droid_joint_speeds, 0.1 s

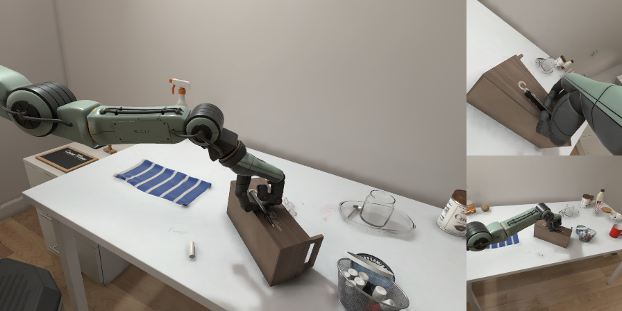R joints 24 67 33 9 -54 -33, 895 -337 116, 12 -25 -96, 99 4 12, 0, tips 22 41 128, 25 68 130, 8 52 78, -13 50 70. Torso joints 459. Camera 619 -789 510, 33 83 -44, 94 -31 12

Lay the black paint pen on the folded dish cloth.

[-0.03, -0.11, 0.42, -0.06, -0.30, 0.09, 1.00, 0.000, 0.000, 0.000, 0.000, 0.000, 0.000, 0.000, 0.000, 0.000, 0.000, 0.000, 0.000, 0.000]
